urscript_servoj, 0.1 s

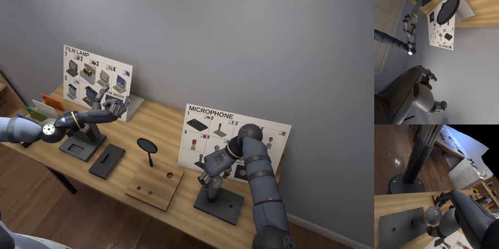R joints 56 31 -55 68 93 -104 -103, 515 -189 998, 0 -1 -100, -73 69 -1, 61, tips 15 9 124, 24 84 125, 6 85 126, -10 40 66, -21 39 60. L joints 63 72 -87 127 -51 -27 4, 558 199 1222, 95 0 31, -12 92 36, 39, tips 16 -10 124, 15 -84 125, 6 -43 74, -10 -40 66, -22 -40 59. Torso joints 844. Camera 136 -241 1776, 57 25 -78, 41 -91 1
servoj([0.9743, 0.5324, -0.9538, 1.1946, 1.6175, -1.8071, -1.8051]) # right
rq_move(94) # right
set_thumb([0.015, 0.009, 0.124]) # right
set_index([0.024, 0.084, 0.125]) # right
set_middle([0.006, 0.085, 0.126]) # right
set_ring([-0.010, 0.040, 0.066]) # right
set_little([-0.021, 0.039, 0.060]) # right
servoj([1.0956, 1.2572, -1.5177, 2.2187, -0.8885, -0.4791, 0.0716]) # left
rq_move(152) # left
set_thumb([0.016, -0.010, 0.124]) # left
set_index([0.015, -0.084, 0.125]) # left
set_middle([0.006, -0.043, 0.074]) # left
set_ring([-0.010, -0.040, 0.066]) # left
set_little([-0.022, -0.040, 0.059]) # left
set_torso([0.844])

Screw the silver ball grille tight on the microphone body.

servoj([0.9741, 0.5324, -0.9539, 1.1957, 1.6166, -1.8074, -1.8018]) # right
rq_move(120) # right
set_thumb([0.015, 0.014, 0.124]) # right
set_index([0.024, 0.079, 0.125]) # right
set_middle([0.006, 0.079, 0.126]) # right
set_little([-0.022, -0.040, 0.060]) # left
